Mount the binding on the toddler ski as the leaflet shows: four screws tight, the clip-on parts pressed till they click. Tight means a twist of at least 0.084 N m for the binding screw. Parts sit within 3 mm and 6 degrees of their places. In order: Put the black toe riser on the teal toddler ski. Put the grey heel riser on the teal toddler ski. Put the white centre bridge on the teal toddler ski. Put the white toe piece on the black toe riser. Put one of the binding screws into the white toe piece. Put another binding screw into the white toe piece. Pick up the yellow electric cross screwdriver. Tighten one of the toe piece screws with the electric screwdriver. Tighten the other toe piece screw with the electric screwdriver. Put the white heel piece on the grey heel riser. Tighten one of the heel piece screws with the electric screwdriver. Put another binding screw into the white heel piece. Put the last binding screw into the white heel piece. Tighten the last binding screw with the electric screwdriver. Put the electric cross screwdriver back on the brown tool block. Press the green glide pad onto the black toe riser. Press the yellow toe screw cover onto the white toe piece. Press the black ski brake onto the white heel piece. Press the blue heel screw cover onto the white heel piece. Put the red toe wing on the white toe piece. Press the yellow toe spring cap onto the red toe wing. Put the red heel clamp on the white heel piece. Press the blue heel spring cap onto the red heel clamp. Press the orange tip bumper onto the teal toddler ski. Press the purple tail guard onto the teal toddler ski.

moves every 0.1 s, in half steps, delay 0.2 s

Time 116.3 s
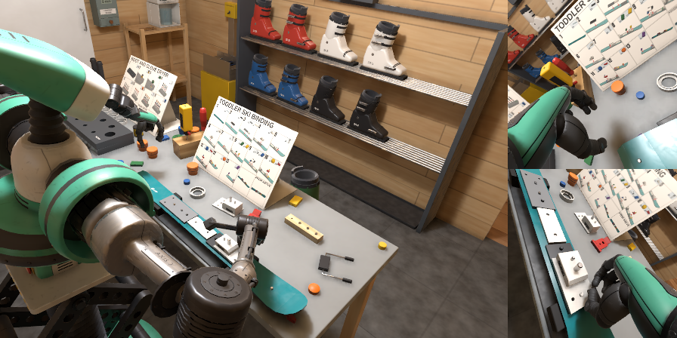C534 R506688426494600498510503599000t518540605i518560607m507545564r490542557l478541552e495608326 L416660535500600499430500429052t515487624i524420625m506420626r490460566l479461559e314610508

hold
hold
hold
R500502500
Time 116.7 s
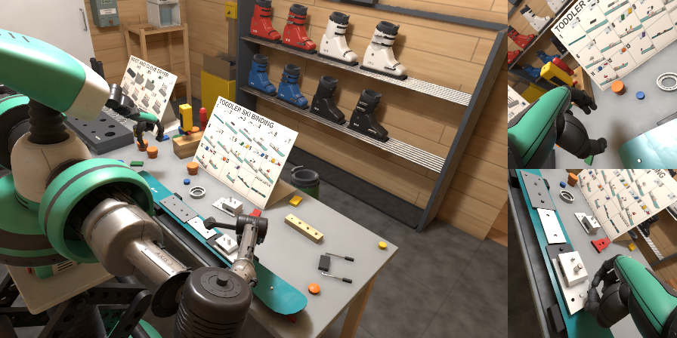C534 R506688427494600498510503599000t518540605i518560607m507545564r490542557l478541552e495608326 L416660535500600499430500429052t515487624i524420625m506420626r490460566l479461559e314610508

R500504500
R500504500
R499504498
R500500500
hold
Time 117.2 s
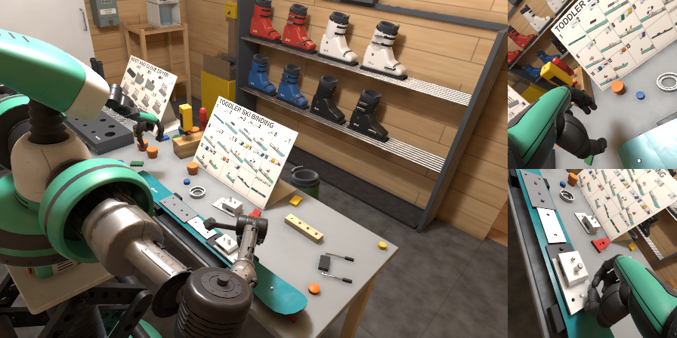C534 R506688427494600498510502600000t518540605i518560607m507545564r490542557l478541552e495609326 L416660535500600499430500429052t515487624i524420625m506420626r490460566l479461559e314610508

hold
hold
hold
hold
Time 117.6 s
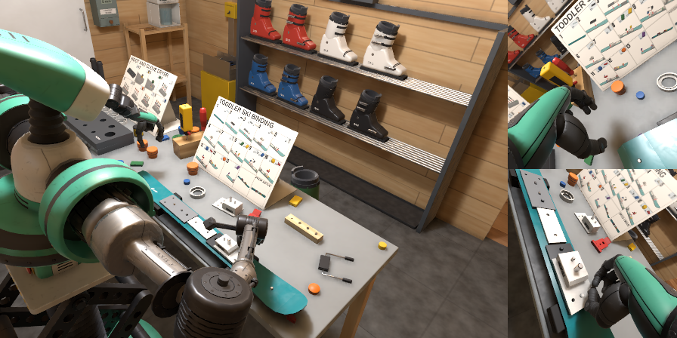C534 R506688427494600498510503599000t518540605i518560607m507545564r490542557l478541552e495609326 L416660535500600499430500429052t515487624i524420625m506420626r490460566l479461559e314610508

R499498498
hold
R500496500
R503496501
R504498500
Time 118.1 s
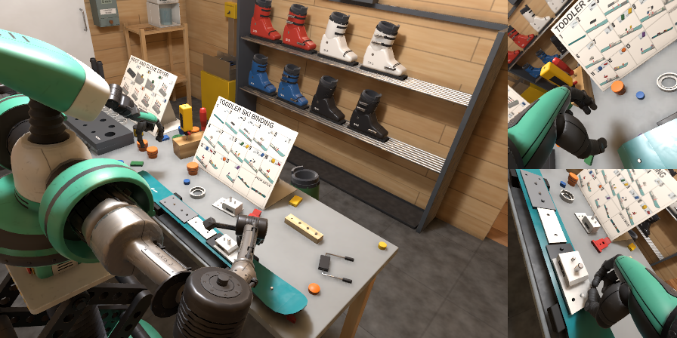C534 R506688426494600498510503599000t518540605i518560607m507545564r490542557l478541552e495608326 L416660535500600499430500429052t515487624i524420625m506420626r490460566l479461559e314610508

R504500500
R504500500t500502499
R503500501
R501502502
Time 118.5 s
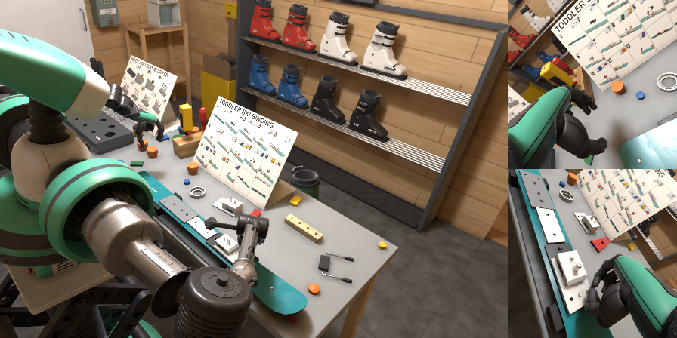C534 R507688426494600498510503599000t518541605i518560607m507545564r490542557l478541552e495608326 L416660535500600499430500429052t515487624i524420625m506420626r490460566l479461559e314610508

hold
R499504498
R499504498
R499506498i500497500
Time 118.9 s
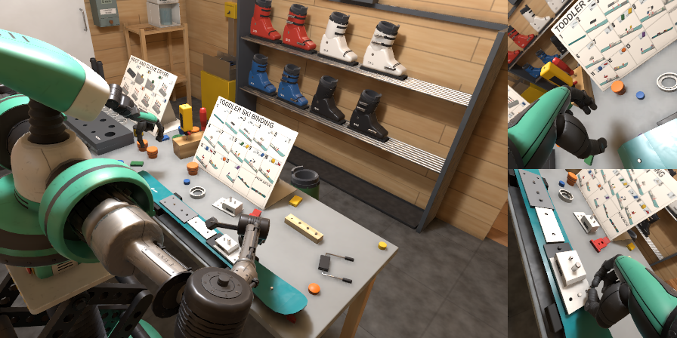C534 R507688427494600498510502600000t518541605i518560607m507545564r490542557l478541552e495609326 L416660535500600499430500429052t515487624i524420625m506420626r490460566l479461559e314610508

R500500500
hold
hold
hold
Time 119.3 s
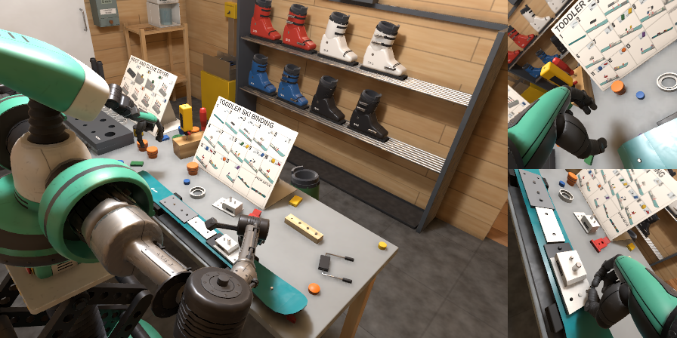C534 R507688427494600498510502600000t518540605i518559607m507545564r490542557l478541552e495609326 L416660535500600499430500429052t515487624i524420625m506420626r490460566l479461559e314610508

hold
hold
R502500499
R502498499
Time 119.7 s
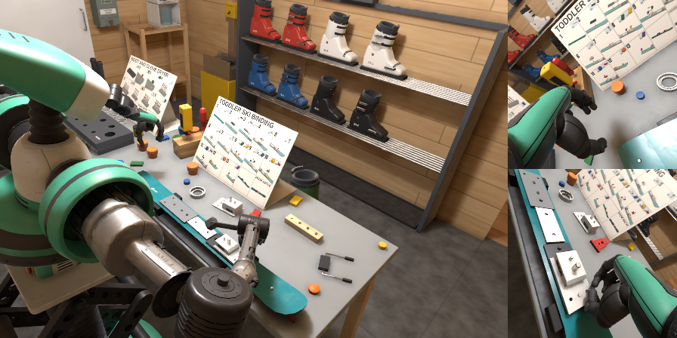C534 R507688427494600498510502600000t518540606i518559607m507545564r490542557l478541552e495609326 L416660535500600499430500429052t515487624i524420625m506420626r490460566l479461559e314610508

R502496499501500502500
R500496500503500505500
R500496500506500506500t500503499
R500498500507500507500
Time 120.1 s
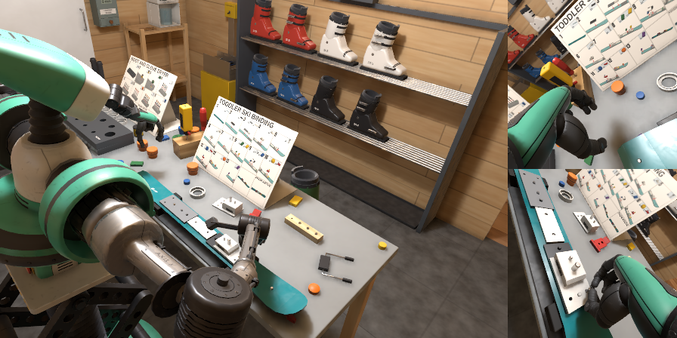C534 R507688427494600498510502600000t518540606i518559608m507545564r490542557l478541552e495608326 L416660535500600499430500429052t515487624i524420625m506420626r490460566l479461559e314610508

R500500500507500507500
R499500498507500507500t500503498
R499500498i500497498
hold
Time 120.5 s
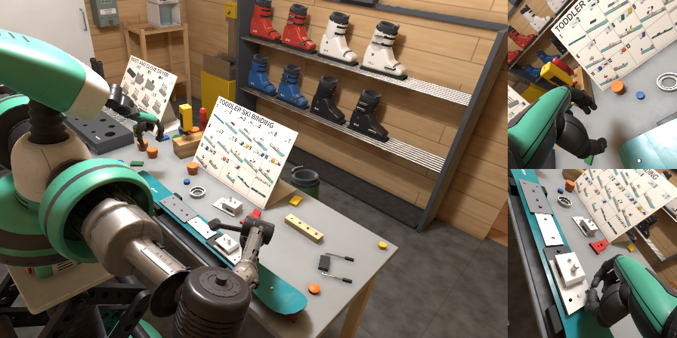C534 R507687427489599503510498600000t518540606i518559608m507545564r490542557l478541552e495608325 L416660535500600499430500429052t515487624i524420625m506420626r490460566l479461559e314610508

hold
hold
hold
R500502500
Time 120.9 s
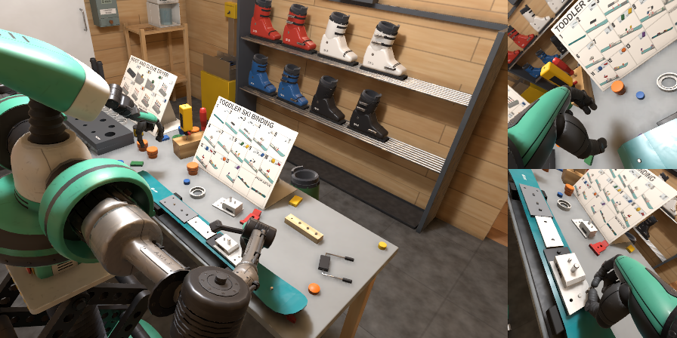C534 R507687427487599505510497599000t518540606i518559608m507545564r490542557l478541552e494607325 L416660535500600499430500429052t515487624i524420625m506420626r490460566l479461559e314610508

hold
R500504500
hold
R500504500
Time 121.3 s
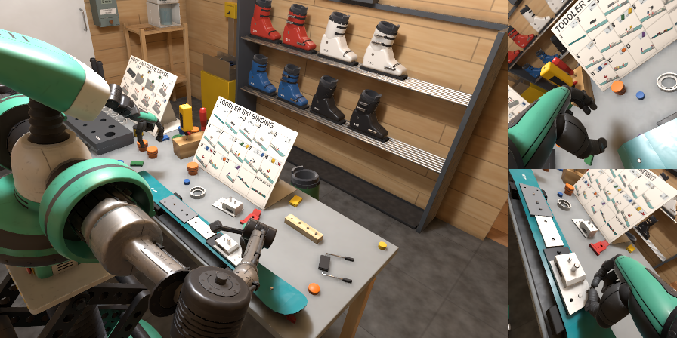C534 R507688427487599505510497599000t518540606i518559608m507545564r490542557l478541552e495607325 L416660535500600499430500429052t515487624i524420625m506420626r490460566l479461559e314610508

R500504500
R500504500
R500504500
R500504500
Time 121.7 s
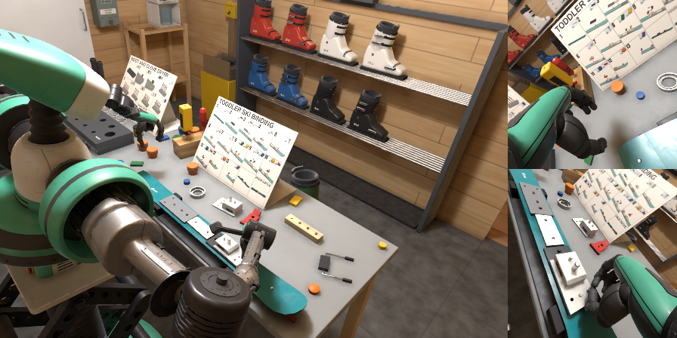C534 R507689427487599505510497599000t518540606i518559608m507545564r490542557l478541552e495608325 L416660535500600499430500429052t515487624i524420625m506420626r490460566l479461559e314610508

R500504500
R500504500
R500504500t500502500i500498500
R500504500i500499500
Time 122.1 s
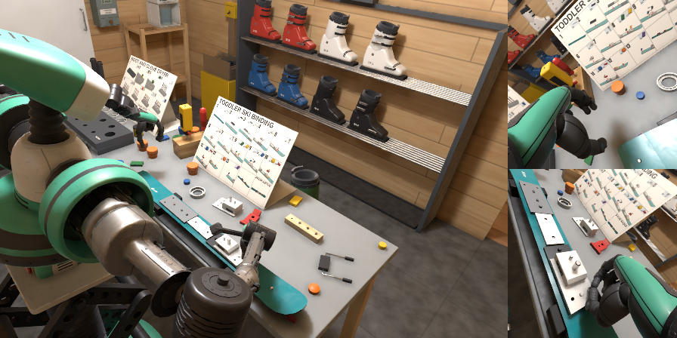C534 R507690427487599505510497599000t518543604i519557606m507545564r490542557l478541552e495608326 L416660535500600499430500429052t515487624i524420625m506420626r490460566l479461559e314610508

R500500500
Ri500499500
hold
Rt500501500
hold
R500500500
R500496500t500497501i500501501m500500502r500500502l501500502
R500492500t500490503i499505501m500499507r500498506l501499504
R500484500t500487502i499507501m500499505r500499505l501498506
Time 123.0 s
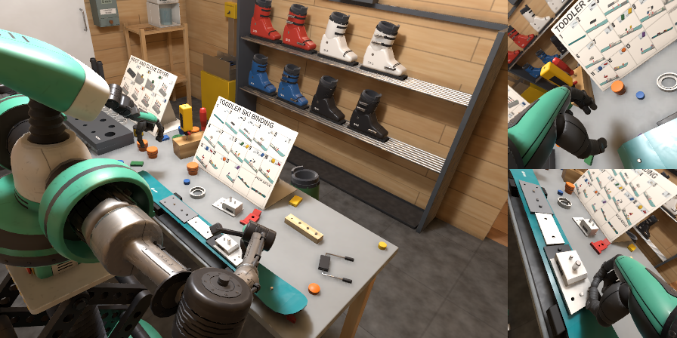C534 R507690427487599505510497599000t518543605i519556606m507545564r490542557l478541552e495609326 L416660535500600499430500429052t515487624i524420625m506420626r490460566l479461559e314610508

R499480498t500490502m500500507
R499480498t500495500r500500502
R500484500m500500503r500500502l500500502
R500490500r500500502
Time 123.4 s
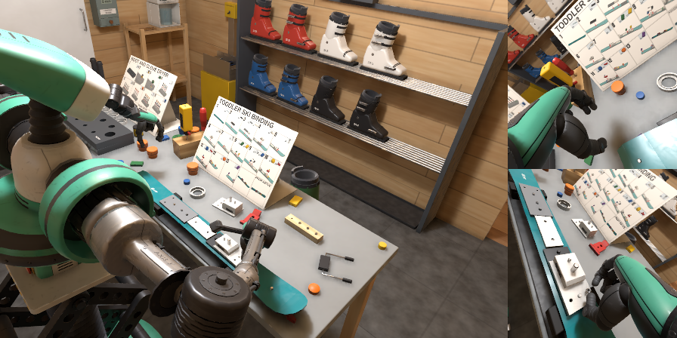C534 R507687427487599505510497599006t518532607i518563608m507544571r490541563l479539558e494607325 L416660535500600499430500429052t515487624i524420625m506420626r490460566l479461559e314610508

Rr500500502
hold
Rr500499501
R502496503
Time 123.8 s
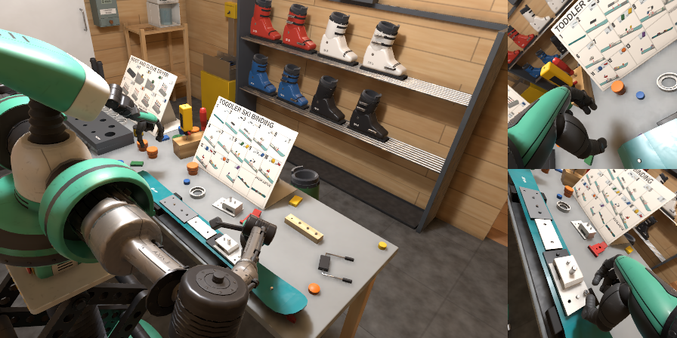C534 R507685427487599505510497599008t518530607i518563608m507544574r490541566l479539560e494606325 L416660535500600499430500429052t515487624i524420625m506420626r490460566l479461559e314610508

R512488511500506500500
R526486526499512498500
R549500547495522496500
R567514564492530495500
R576522575492534495500
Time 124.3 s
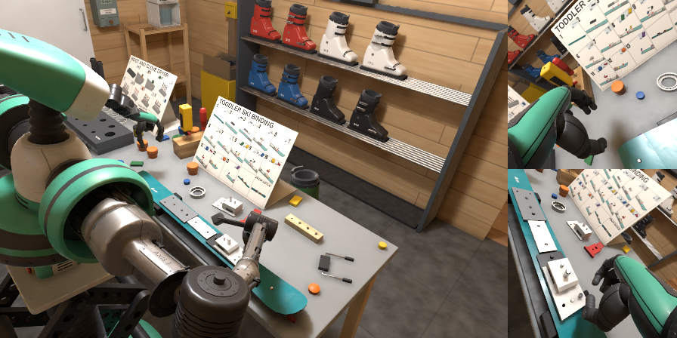C534 R509683429488599505514497599009t517530607i518563608m507544574r490540566l479539560e495608326 L416660535500600499430500429052t515487624i524420625m506420626r490460566l479461559e314610508

R580522577494536494500
R581522579494536494500
R581522579492536495500
R581524579492536495500e522558605
